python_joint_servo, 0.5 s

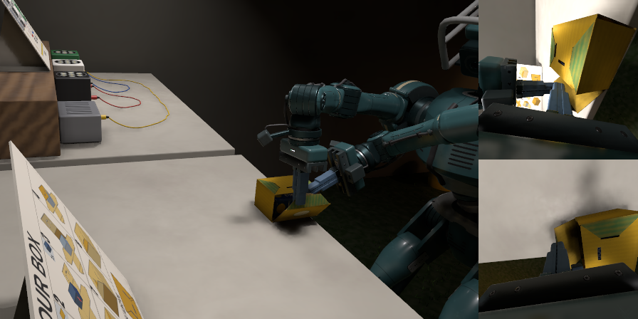R joints 99 -10 -85 33 97 -95 -138, 578 53 75, 0 12 -99, 2 -99 -12, 0. L joints 117 11 -119 115 -139 83 22, 529 25 78, 91 7 -40, -41 11 -91, 0. Torso joints 255. Base. Camera 1059 760 474, -40 -85 -36, -92 39 9
right.servo_j([1.733, -0.167, -1.485, 0.569, 1.699, -1.657, -2.405])
right.gripper.move(0.000)
left.servo_j([2.035, 0.198, -2.075, 2.001, -2.434, 1.453, 0.389])
left.gripper.move(0.000)
torso.move(0.255)
base.move(0.000, 0.000, 0.000)

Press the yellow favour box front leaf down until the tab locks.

right.servo_j([1.733, -0.167, -1.484, 0.567, 1.699, -1.657, -2.406])
left.servo_j([2.078, 0.193, -2.013, 2.089, -2.361, 1.532, 0.406])
